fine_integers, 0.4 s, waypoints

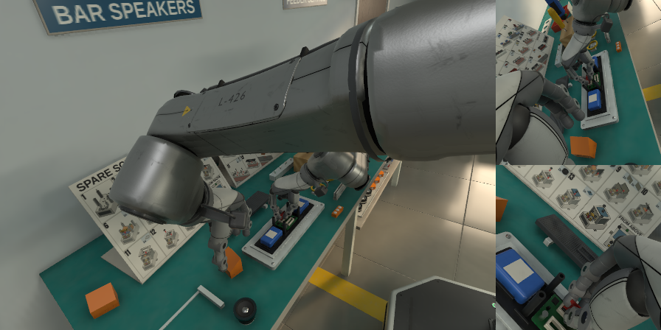R 602 197 50, 9 2 -100, 99 10 9, 0, tips 17 44 134, 26 60 135, 7 59 135, -11 47 60. L 566 486 218, 0 0 -100, -21 98 0, 66, tips 12 -10 134, 26 -92 135, 7 -92 135, -11 -44 71. Base. Camera 347 744 565, 48 -73 -49, -86 -49 -11
60158,19660,5006,20646,22891,1176,0,1747,4375,13365,2565,5972,13546,723,5903,13477,-1065,4684,6012,56627,48591,21791,3237,-31224,59,6619,1192,-974,13363,2570,-9202,13514,665,-9225,13538,-1056,-4372,7134,0,0,0

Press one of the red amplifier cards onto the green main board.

60033,19599,4786,20651,22887,1173,0,1147,5729,12864,2403,5278,13284,632,5335,13260,-1065,4692,6014,56649,48607,21771,3237,-31223,53,6639,1218,-980,13363,2569,-9159,13514,663,-9245,13541,-1054,-4372,7143,1,-14,4
